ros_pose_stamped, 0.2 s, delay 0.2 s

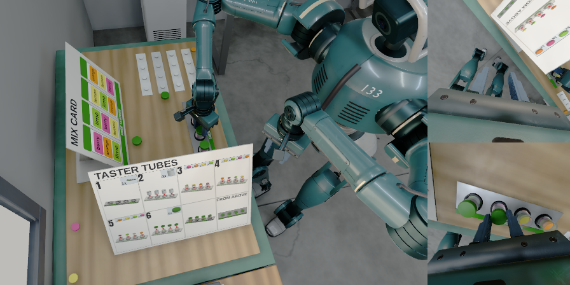R 403 -231 66, 0 0 -100, 21 -98 0, 32. L 324 30 244, 0 0 -100, 31 -95 0, 42. Base. Camera 721 231 945, -32 -39 -86, -85 52 9
right_pose: {position: {x: 0.4026, y: -0.2310, z: 0.0660}, orientation: {x: 0.994, y: 0.107, z: -0.002, w: 0.000}}
right_gripper: {position: 0.0315}
left_pose: {position: {x: 0.3244, y: 0.0295, z: 0.2438}, orientation: {x: -0.987, y: -0.158, z: -0.002, w: 0.000}}
left_gripper: {position: 0.0415}
base: {forward: 0.0000, left: 0.0000, turn_left: 0.000}

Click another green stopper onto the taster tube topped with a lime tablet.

right_pose: {position: {x: 0.4031, y: -0.2310, z: 0.0571}, orientation: {x: 0.994, y: 0.107, z: -0.001, w: 0.000}}
right_gripper: {position: 0.0215}
left_pose: {position: {x: 0.3246, y: 0.0295, z: 0.2436}, orientation: {x: -0.987, y: -0.158, z: -0.002, w: 0.000}}
